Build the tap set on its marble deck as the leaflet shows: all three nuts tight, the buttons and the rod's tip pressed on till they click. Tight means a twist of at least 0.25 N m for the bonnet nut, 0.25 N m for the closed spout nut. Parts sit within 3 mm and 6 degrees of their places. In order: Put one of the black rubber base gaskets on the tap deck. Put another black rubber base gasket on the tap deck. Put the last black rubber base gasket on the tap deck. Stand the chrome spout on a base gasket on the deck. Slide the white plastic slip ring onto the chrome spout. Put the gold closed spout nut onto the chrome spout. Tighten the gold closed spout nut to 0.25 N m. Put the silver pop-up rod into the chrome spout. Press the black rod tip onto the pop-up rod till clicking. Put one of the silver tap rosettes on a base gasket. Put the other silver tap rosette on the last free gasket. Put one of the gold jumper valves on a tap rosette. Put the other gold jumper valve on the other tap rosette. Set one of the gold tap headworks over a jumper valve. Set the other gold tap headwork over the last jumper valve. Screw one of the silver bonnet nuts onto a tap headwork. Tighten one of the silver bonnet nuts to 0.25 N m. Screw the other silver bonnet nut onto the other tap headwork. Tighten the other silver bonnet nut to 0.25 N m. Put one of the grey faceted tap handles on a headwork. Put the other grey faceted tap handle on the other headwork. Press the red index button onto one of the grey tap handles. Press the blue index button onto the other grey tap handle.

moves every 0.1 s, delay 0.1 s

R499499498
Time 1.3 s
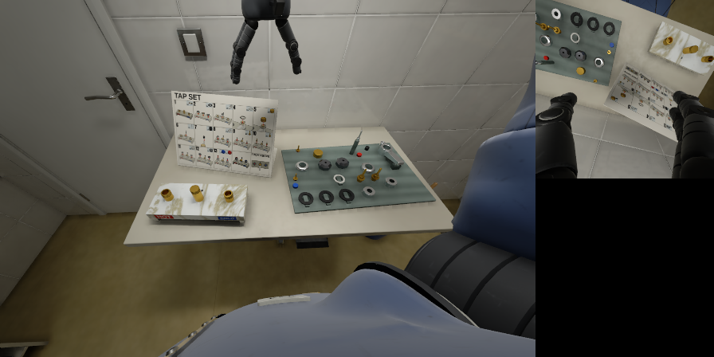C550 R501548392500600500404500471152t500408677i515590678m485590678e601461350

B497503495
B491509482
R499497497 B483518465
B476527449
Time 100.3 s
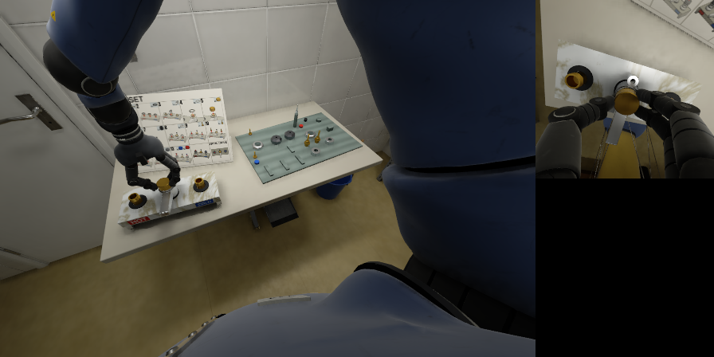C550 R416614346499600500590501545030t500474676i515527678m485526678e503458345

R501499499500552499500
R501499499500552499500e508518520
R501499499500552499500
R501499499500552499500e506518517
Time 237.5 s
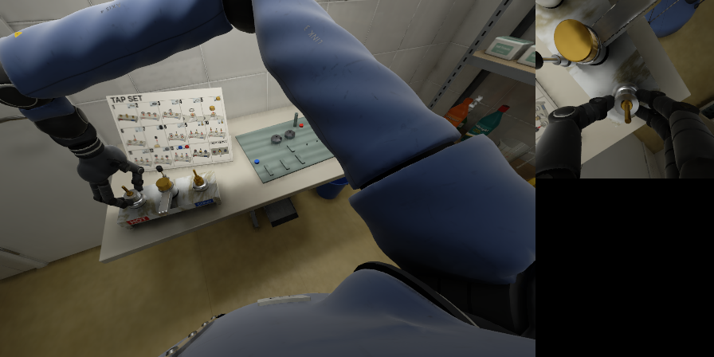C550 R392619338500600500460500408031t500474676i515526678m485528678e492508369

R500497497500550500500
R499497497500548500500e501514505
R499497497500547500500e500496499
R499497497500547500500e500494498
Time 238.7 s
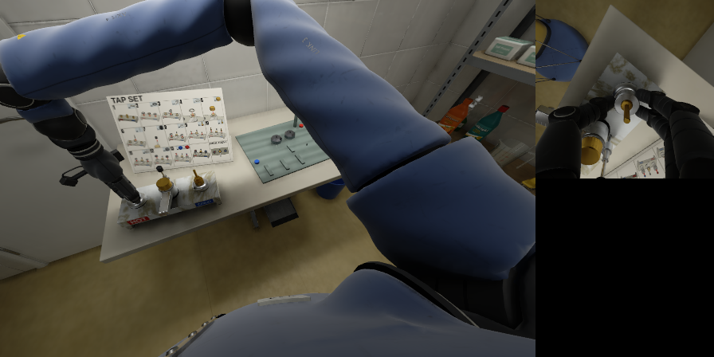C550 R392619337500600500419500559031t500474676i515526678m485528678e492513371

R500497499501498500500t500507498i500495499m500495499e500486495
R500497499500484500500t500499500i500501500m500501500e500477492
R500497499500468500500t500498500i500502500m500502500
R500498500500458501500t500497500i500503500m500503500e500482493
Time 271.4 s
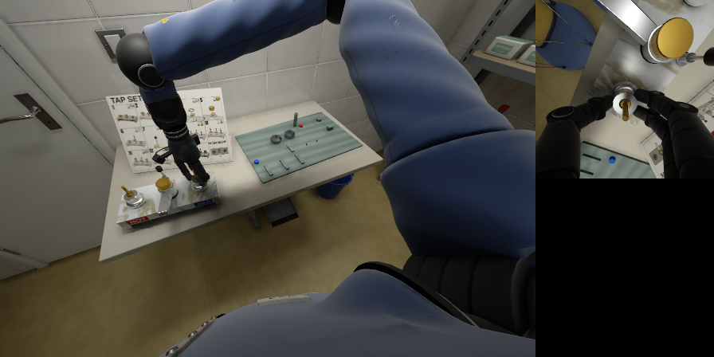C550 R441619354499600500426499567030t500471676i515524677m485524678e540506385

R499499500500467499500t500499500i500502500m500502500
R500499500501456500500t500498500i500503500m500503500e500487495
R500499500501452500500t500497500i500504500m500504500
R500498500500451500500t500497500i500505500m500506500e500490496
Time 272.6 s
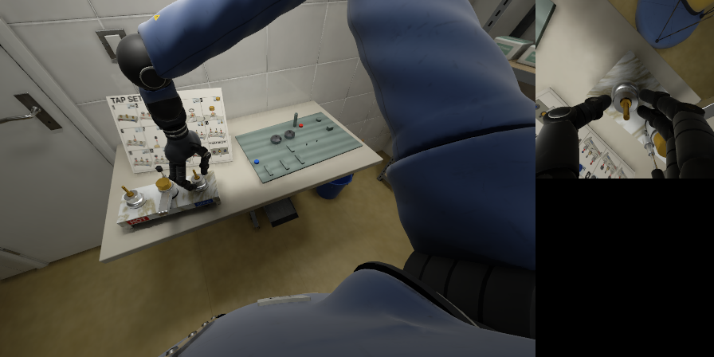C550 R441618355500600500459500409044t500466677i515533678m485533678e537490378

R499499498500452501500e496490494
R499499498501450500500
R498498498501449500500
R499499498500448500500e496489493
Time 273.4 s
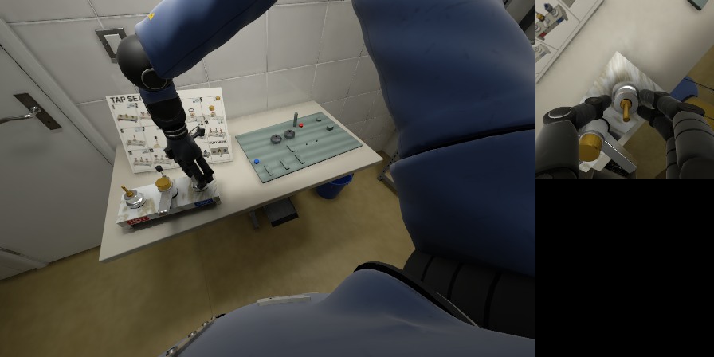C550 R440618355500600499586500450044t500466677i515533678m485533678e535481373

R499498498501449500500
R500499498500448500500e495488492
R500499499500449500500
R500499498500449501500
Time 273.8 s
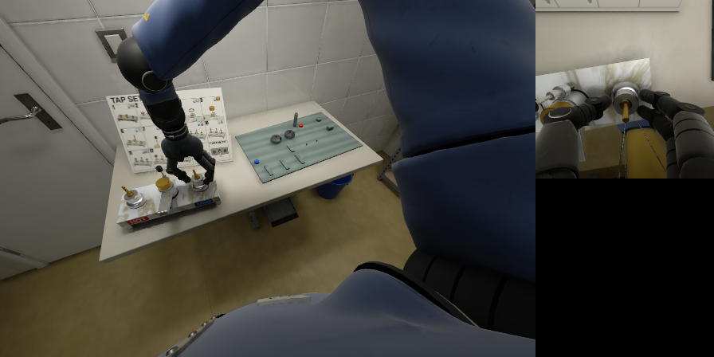C550 R440618355501600500598500522044t500466677i515533678m485533678e532475368

R500499498500449501500e495488490
R500499499500448500500
R500499499500448500500
R500499499500448500500e494488489
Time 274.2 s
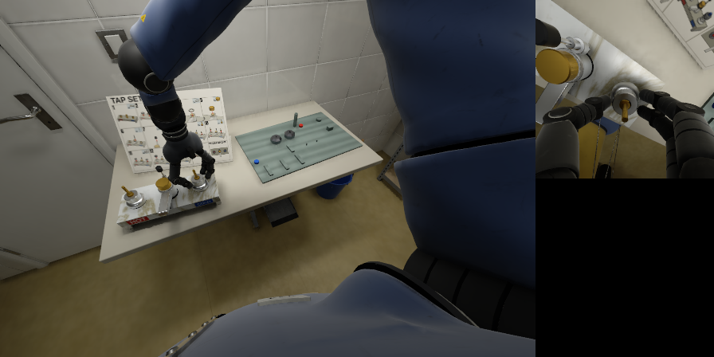C550 R441619354501600500558500582044t500466677i515533678m485533678e529469364

R500499499500448501500t500506500i500496500m500495500
R500498499500449501500e492487487
R500498499500453500500i500496500m500495500
R500499499501471500500t500500499i500496501m500495500
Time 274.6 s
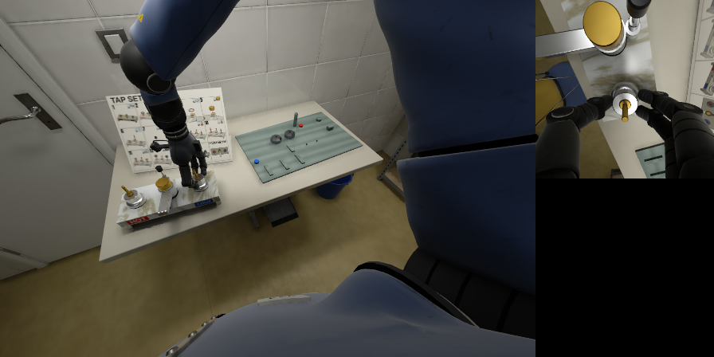C550 R441618354500600500487500599037t500470677i515530678m485529678e526463358

Rt500500499i500496500m500495500
R499499500500499500500i500495500m500499499
R499499500t500501500i500499500m500499500
Rt500510497i500495498m500494498
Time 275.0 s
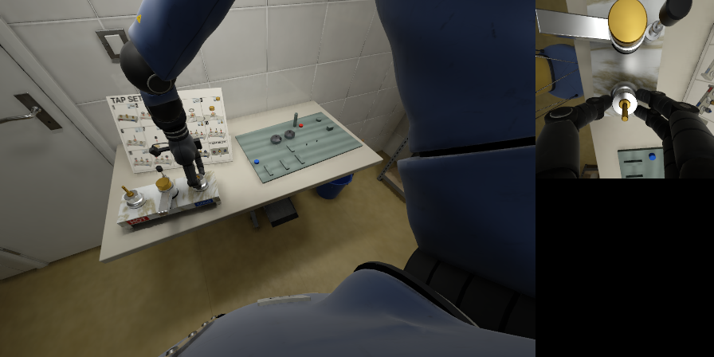C550 R441618355500600500470500596035t500468677i515526678m485526678e525461356

R499499498500505500500t500517495i500491497m500489497
R499499498500523500500t500511497i500494498m500493498
R499499499500541500500t500513496i500492497m500491497
R499499499500550500500t500514496i500490497m500489497e508515514
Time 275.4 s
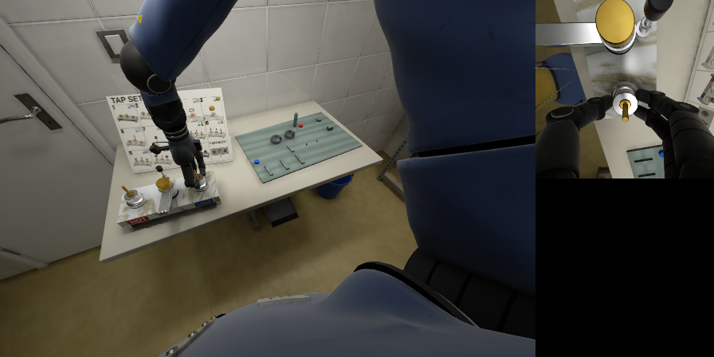C550 R441619354500600500491500600033t500470676i515526678m485525678e526462358

R499499499500552500500t500517494i500488496m500487496
R498498499500552500500t500519493i500487496m500486495
R498498499500551499500t500520493i500486496m500485495e506515512
R498498499500552499500
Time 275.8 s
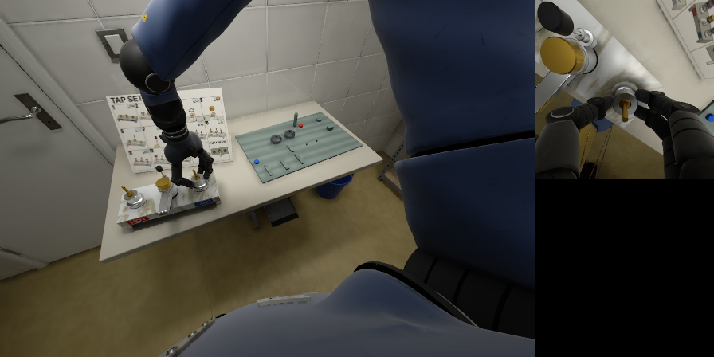C550 R441619354500600500561500579032t500471676i515525677m485525678e529468363

R498498499500552500500e506514511
R499498500500551500500
R499498500500551500500
R499498500500552500500e506515511
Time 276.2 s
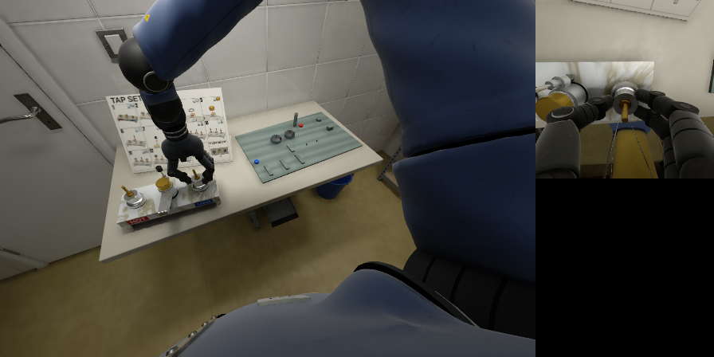C550 R441619354500600500598500517031t500471676i515526678m485525678e531474368

R499498500500552500500
R498498500500552500500
R499498500500552500500e506516509
R499498500500551500500
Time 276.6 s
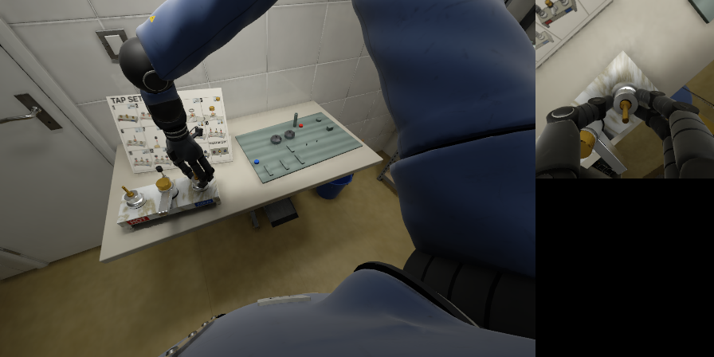C550 R440619355500600499584500445031t500472676i515526678m485526678e534481372

R499498499500551499500e504514508
R499498500500551500500
R499498500500552500500e504514508
R499498499500552500500
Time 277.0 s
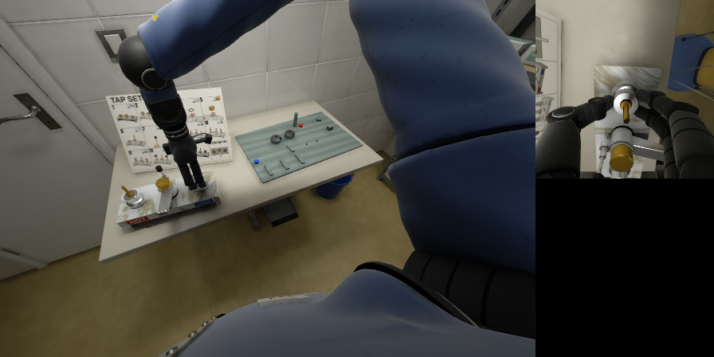C550 R441619355500600500525500403031t500472676i515526678m485526678e536486375

R499498499500551499500
R499498500500550500500e504513506
R499498500500550500500
R499498499500549500500i500484495m500484495
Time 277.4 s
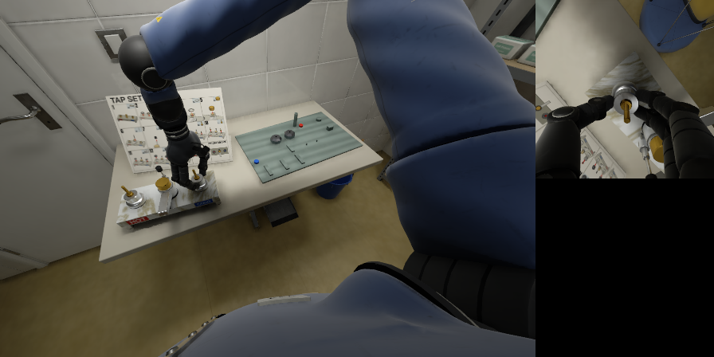C550 R441619355500600500453499412031t500472676i515526678m485526678e538492378

R498498500500549500500e502512506
R498498500500549500500
R498498499500549499500
R499498500500550499500e502512505
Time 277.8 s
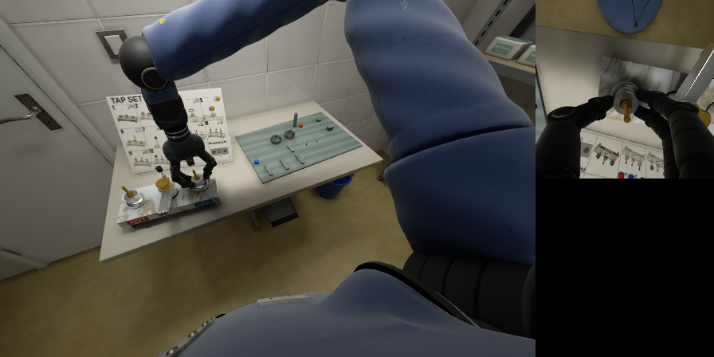C550 R441619355499600500407499463031t500472676i515526678m485525678e539497381

R499498500500549500500
R499498499501549500500e503510504
R499498500500549500500
R498498500500548499500e501510504
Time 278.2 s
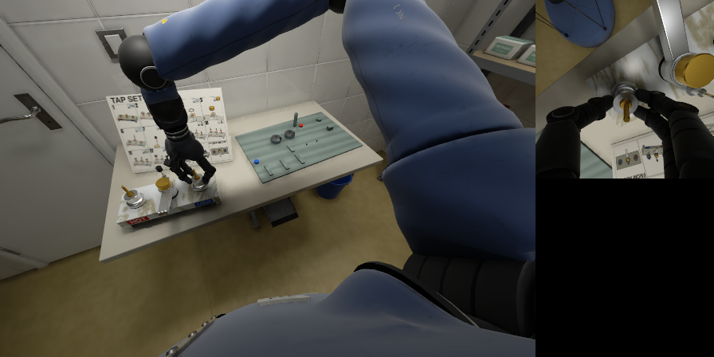C550 R441619354500600500406500534031t500472676i515526678m485524678e540501383

R499497500500533500500
R499498500500514500500
R499498500500503500500
hold
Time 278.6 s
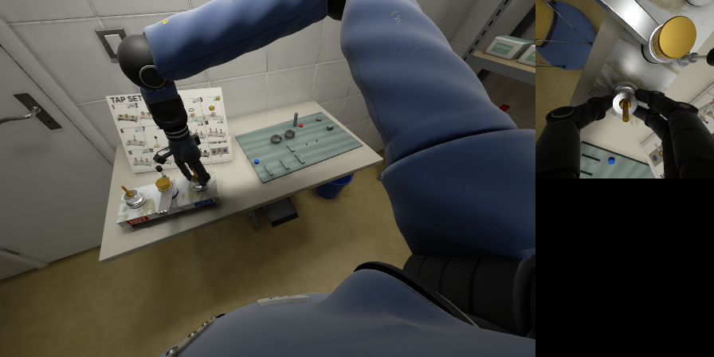C550 R441619354500600500426500567031t500471676i515525678m485524678e540505384

R499499499
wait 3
R499499499500500500500
hold
hold
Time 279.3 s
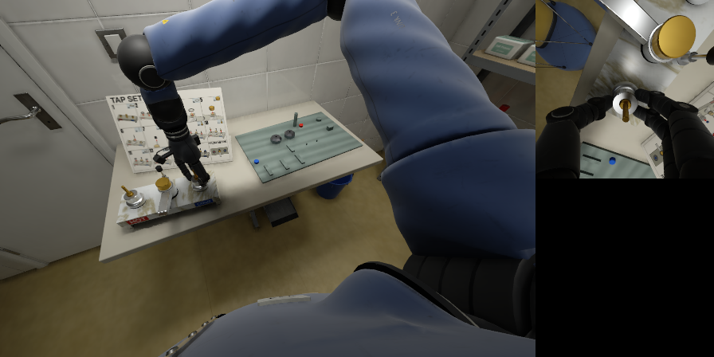C550 R441619354500600500426500567031t500471676i515525678m485524678e540505384

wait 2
R499498499500500500500t500511497i500492498m500492498e500495498
R499498500500498500500t500501500i500499500m500499500e498485494
R499498500501483500500t500499500i500501500m500501500e497478491
R499498500501466500500t500498500i500503500m500503500
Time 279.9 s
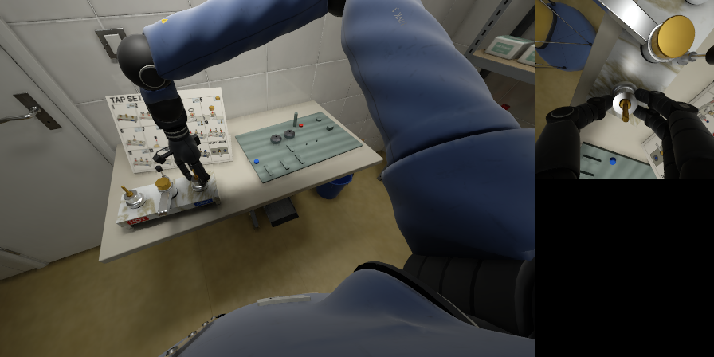C550 R441619354500600500426500567032t500470676i515525678m485524678e539502383

R499498500500456500500t500497500i500504500m500504500e500487495
R499499500500452500500i500504500m500504500
R500499499501451500500t500498499e498488495
R499499498501451500500t500500499i500503500m500504500
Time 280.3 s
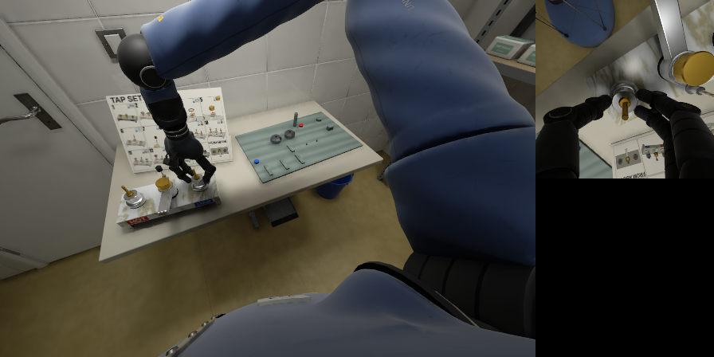C550 R441619355500600500401500517039t500466677i515529678m485528678e538495380

R499498499500450500500e499487494
R499499499500452500500m500503500
R499498500500454500500t500500501e501500500
R499499499500454500500
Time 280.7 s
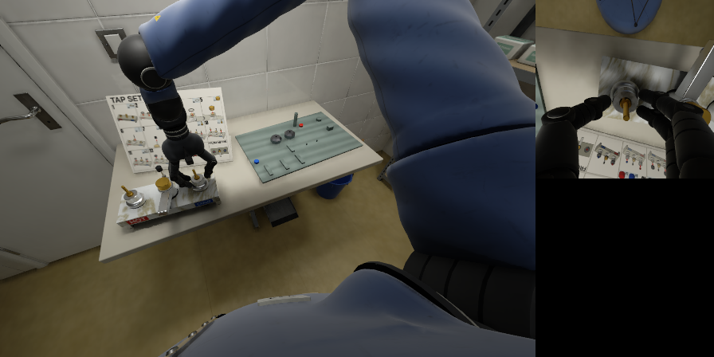C550 R441618355500600500414500449043t500466676i515532678m485531678e537489377

R499500499500453500500
R499499498501451501500e497489494
R499499498501450501500
R499498498500448500500e496487493
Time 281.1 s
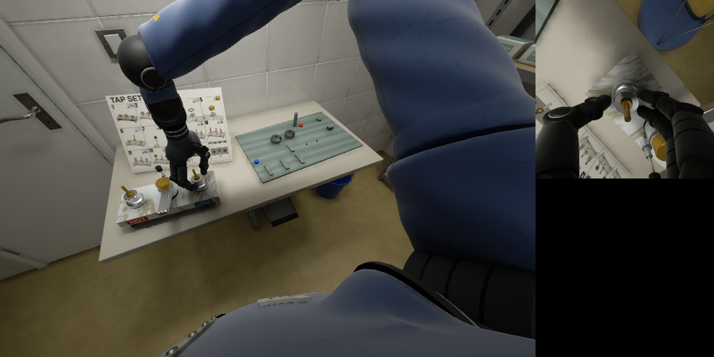C550 R441619355500600500466500406043t500466677i515532678m485532678e537488376

R499499498500448500500
R498499498500448500500e495487492
R500499499501449500500
R499498499501449500500e495486491
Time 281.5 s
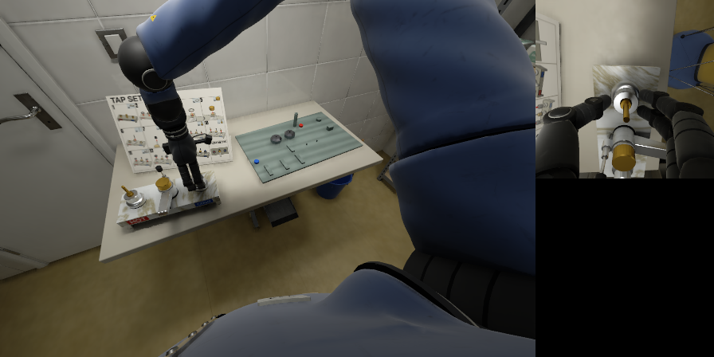C550 R440619355500600499539499408043t500466677i515532678m485532678e535482373

R500499498500449501500
R499499498500448500500e495486491
R500499498500448500500
R499498498500449500500e494486490
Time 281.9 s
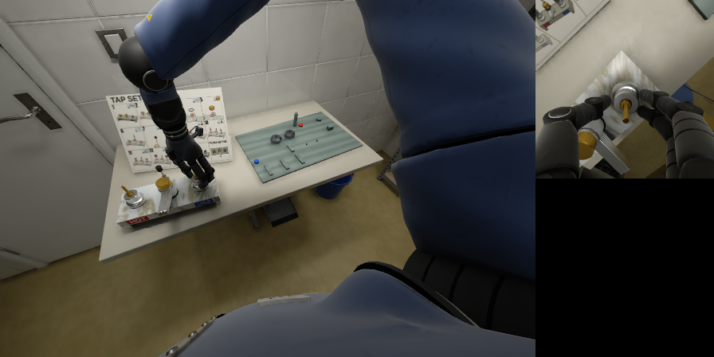C550 R440619355500600500591500459043t500466677i515532678m485532678e532476369

R500500498500448501500
R500499499500448501500e494487490
R501499499500448500500
R500498498501449500500
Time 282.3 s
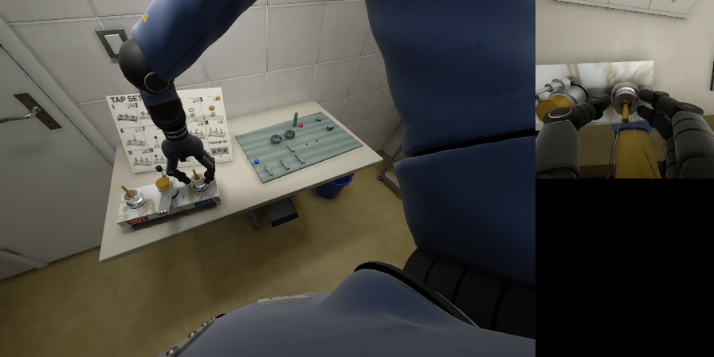C550 R441619354500600500595500532043t500466677i515532678m485532678e530470364

R499499498500448501500e493488489
R500499499500449501500
R500499500500448500500
R500499499500449500500t500506500i500494500m500495500e492489488
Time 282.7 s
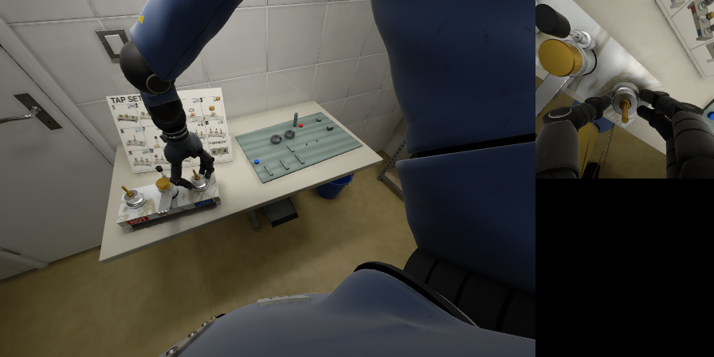C550 R441619354500600500547500588043t500466677i515532678m485532678e526464359

R499499499500449500500
R500499499501455500500t500506500m500495500
R500499500501473500500t500500499i500494500m500495500
R500498500500491500500i500494500m500495500
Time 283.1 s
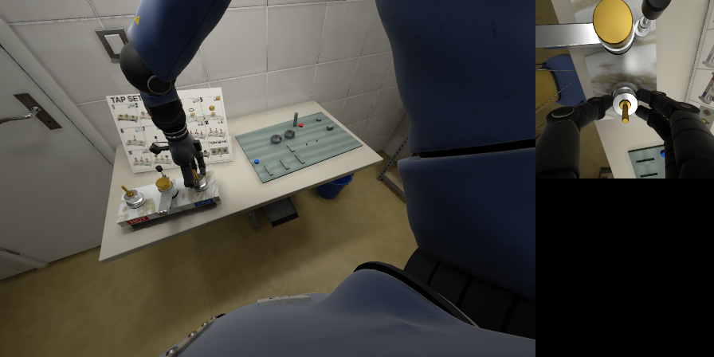C550 R441619354501600500478500598035t500470677i515527678m485528678e523459354

R500499500i500499499m500495500
Rt500507498i500496498m500497499
R500499498500500500500t500516496i500491497m500493498
R500499498500501500500t500523493i500485495m500488495
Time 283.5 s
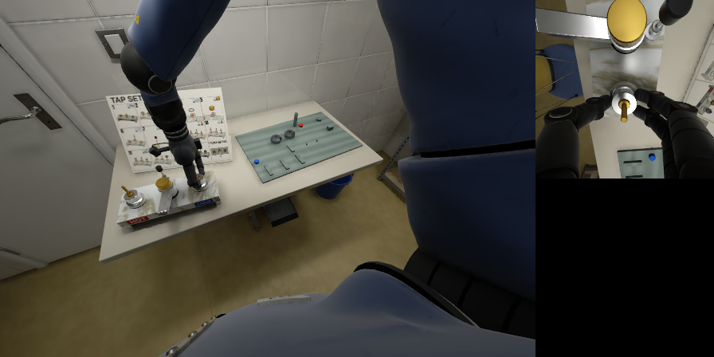C550 R441619355500600500470500596034t500468676i515525678m485524678e523458353

R499499499500515500500t500522493i500484495m500486495e502504504
R499499499500535500500i500483495
R499499499500548500500
R499498499500551500500e508514515
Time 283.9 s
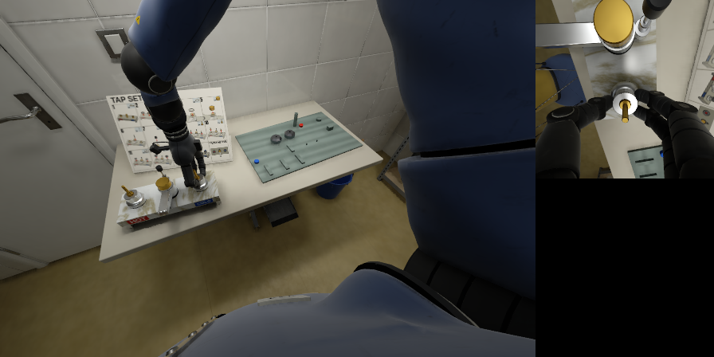C549 R441619355500600500493500600030t500472676i515525678m485524678e524460355

R499499499500551500500
R498499499500551499500
R498498499500552499500e507516513
R498498499500552500500
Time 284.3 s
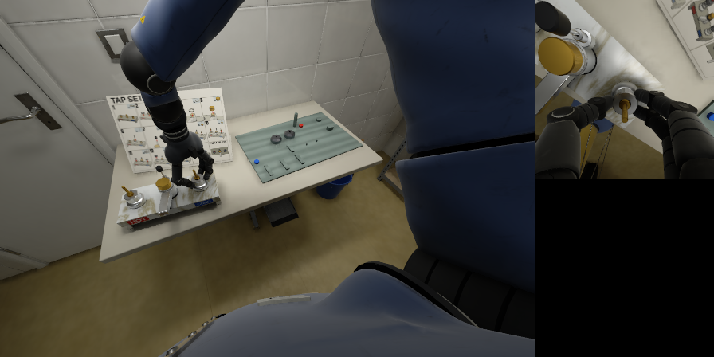C550 R441619354500600500562500578030t500472676i515524678m485524678e527466361

R498498499500552500500e507514512
R499498500500551500500
R498498500500552500500
R498498500500552500500e507516512
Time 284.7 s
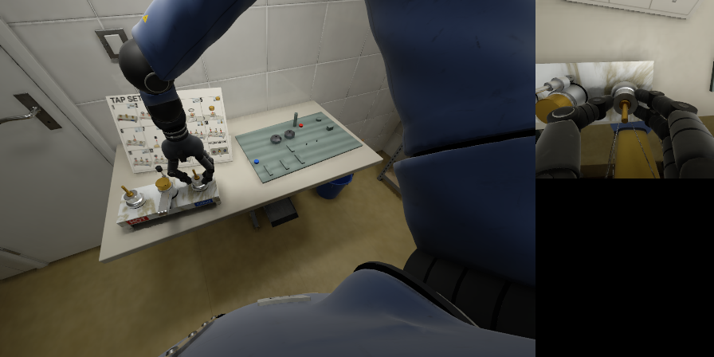C550 R441619354500600500599500515030t500472676i515525678m485524678e530472366

R499498500500551500500
R499498500500551499500e505514510
R499498500500552500500
R499498500500552500500e506516510
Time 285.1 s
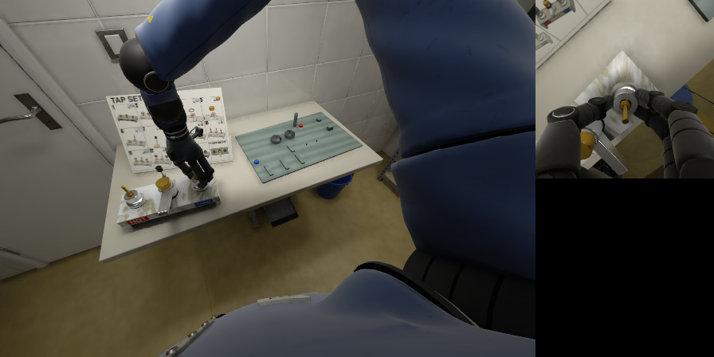C550 R441619355500600500583500444030t500472676i515525678m485525678e533478370

R499498500500551500500
R499498500500552500500e505514508
R499498500500552500500
R499498500500552500500t500519493i500482493m500484494e505514508
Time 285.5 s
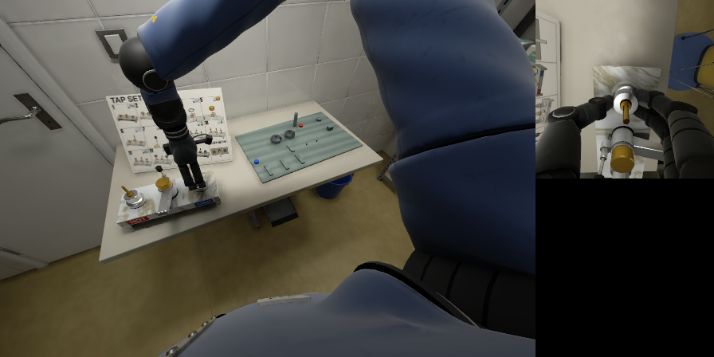C550 R441619355500600500523500403030t500473676i515525679m485525678e535484374

R499498500500551500500
R499498500500551500500e504513507
R499498500500551500500
R499498500500550499500
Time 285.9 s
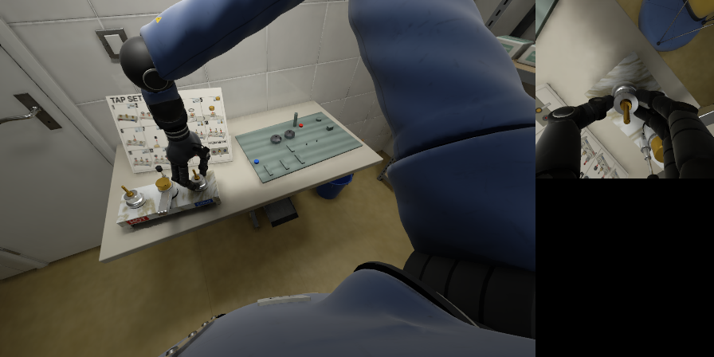C550 R441619355499600500451499413030t500473676i515526678m485525678e537489377

R499498500500550499500e503514507
R499498500500549500500
R499497500500549500500e504511505
R499497500500550500500
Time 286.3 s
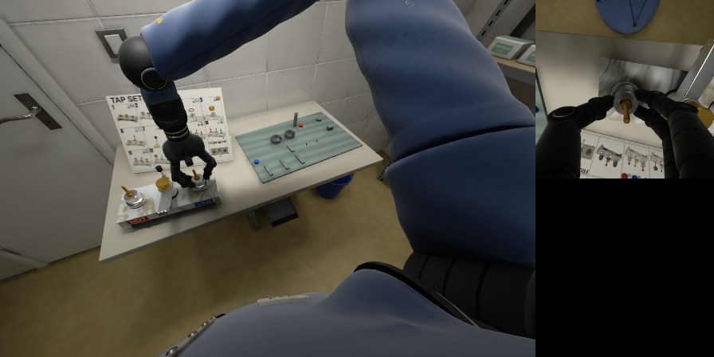C550 R441619355500600500406500467030t500472676i515525678m485525678e538495380

R499498500500549500500e502510504
R499498500500549500500
R499497500500550500500
R499497500501539500500
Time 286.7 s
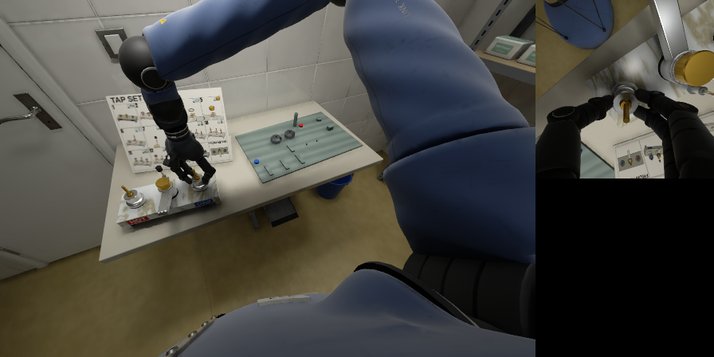C550 R441619355500600500407500537030t500472676i515525678m485524677e539499382

R499497500501520500500e500502501
hold
R499497500500500500500
hold
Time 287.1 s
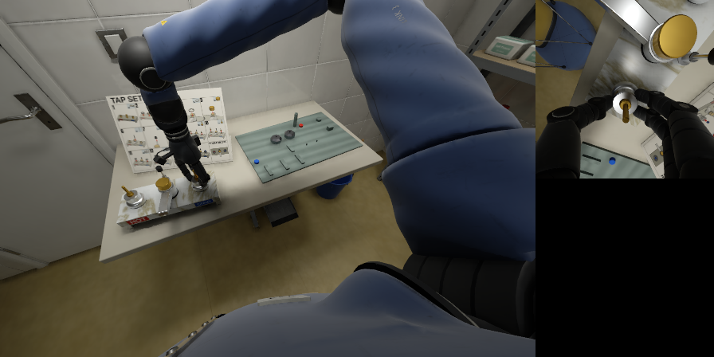C550 R441620354500600500426500567030t500472676i515525678m485524677e539502383

hold
R500499499500500500500
hold
hold
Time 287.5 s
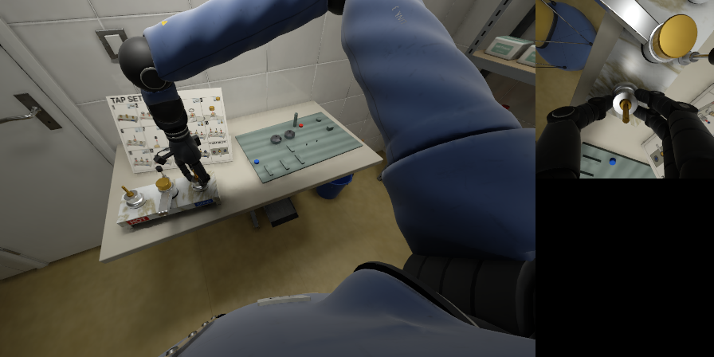C550 R441620354500600500426500568030t500472676i515525678m485524677e540502383

hold
R499498500501500500500t500512496i500490497m500491497
R499497500501497500500t500502500i500498500m500498500
R499497500501480500500t500499500i500501500m500501500
R499497500500461500500t500498500i500503500m500503500e500491497
R499498500500450500500t500497500i500504500m500504500
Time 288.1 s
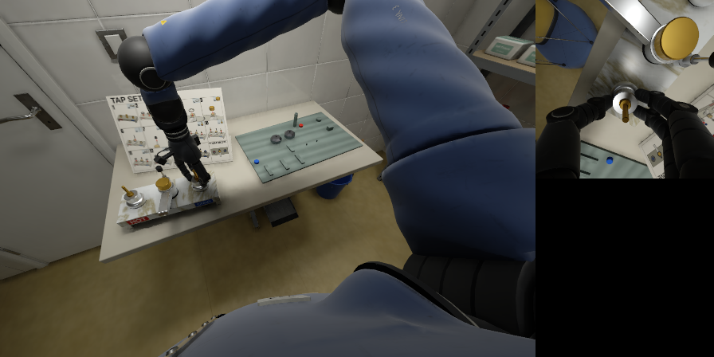C550 R441619355500600500420500560033t500470677i515526678m485525678e539502383

R499499500501448500500t500497499i500505499m500506500e500489496
R499499499501449501500t500497499i500505499m500505500
R499499499500450500500t500499500i500503500m500504500e499488495
R499499499500449500500
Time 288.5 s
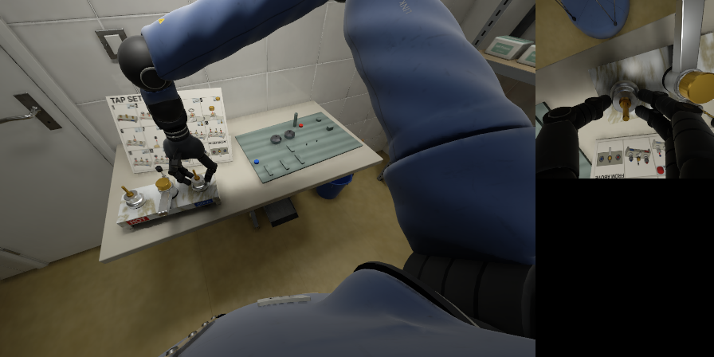C550 R441619355500600500400500491042t500466676i515531678m485530678e539497381

R498498499500449500500
R499499499500450500500e498489495
R499499499501449500500
R499499499501449501500e497487493
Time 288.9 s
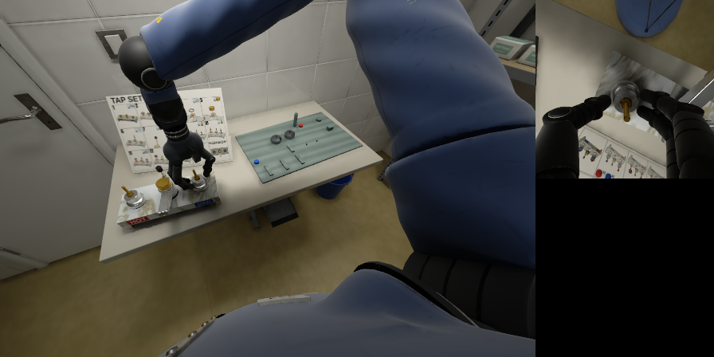C550 R441619355500600499432500427044t500466677i515533678m485532678e537492378

R499499498500449501500
R499499498500449500500
R499499498500449500500e495488493
R498499498500449500500
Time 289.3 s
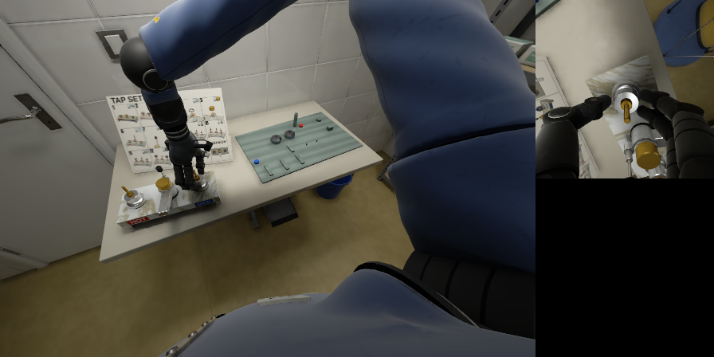C550 R441619355500600500499500400044t500466677i515533678m485532678e536486376

R499498499501450500500
R499498499501450501500e496488492
R500499498500450501500
R500499498500450500500e495487491
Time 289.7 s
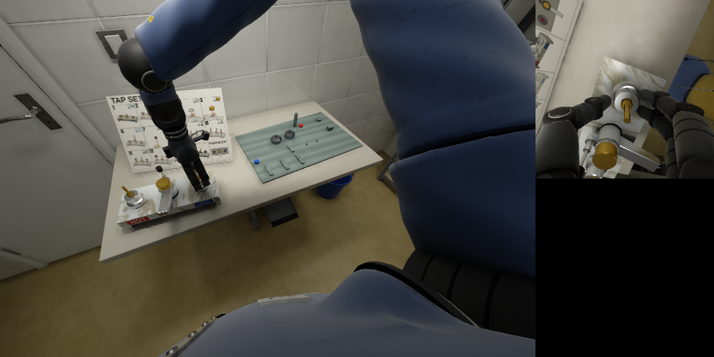C550 R440619355500600500567500426044t500466677i515533678m485532678e534480372

R500499498500449500500
R499499498500448500500e494486490
R500499498500449501500
R500499498501450501500
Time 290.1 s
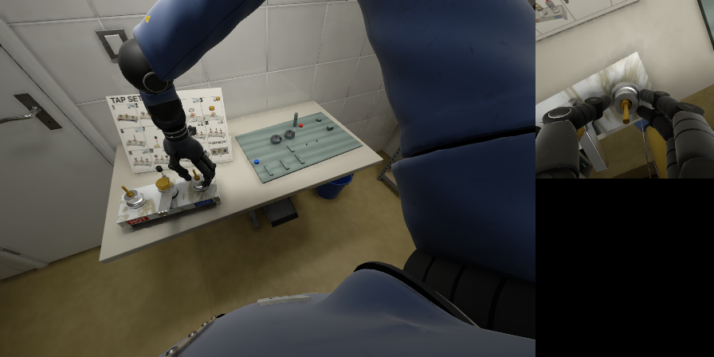C550 R440619355500600499600500490044t500466677i515533678m485532678e531474368

R500499499501449500500e493487490
R500499499500449500500
R500499499500449500500e493486488
R500499499500449500500t500502500i500498500m500499500
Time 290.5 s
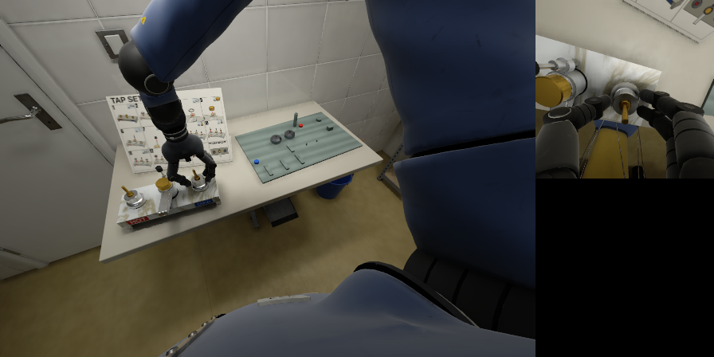C550 R441619355500600500581500559044t500466677i515533678m485532678e528469363

R500499498500449500500t500505500i500495500m500496500
R500498499500449501500t500505500i500495500e493488488
R500499499500462500500t500505500i500495500m500496500
R499498499500482500500t500500499i500495500m500496500
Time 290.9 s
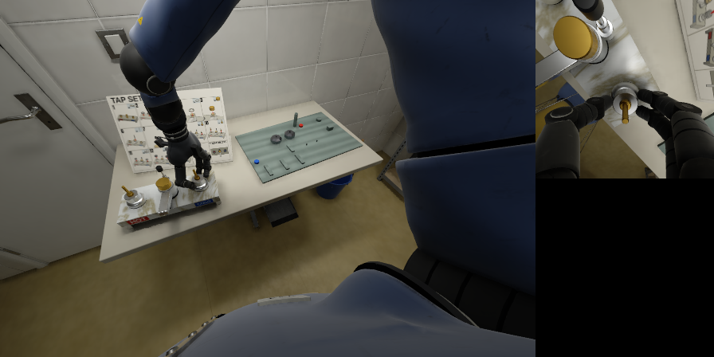C550 R441619354500600500520500598037t500469677i515529678m485529678e525463358

Rt500500499i500495500m500496501
R500499500t500502499i500499499m500501500
Rt500512497i500495498m500496498
R500499499500513500500t500520494i500490496m500490496
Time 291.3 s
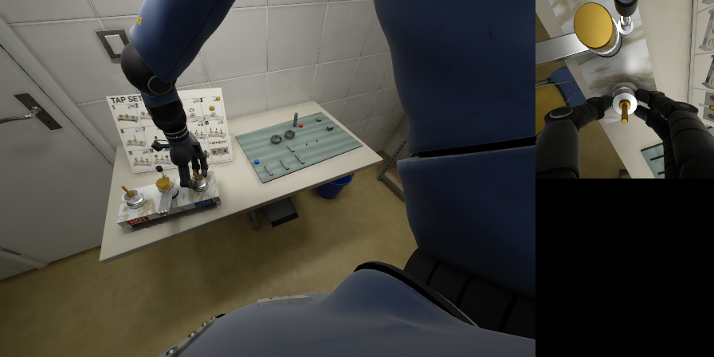C550 R441619355500600500504500600035t500469676i515526678m485526678e524461356

R499499499500533500500t500523492i500486495m500486495
R499499500500548500500t500521493i500486495
R499498500500553500500i500485495e507514513
R499498500500553499500m500487496
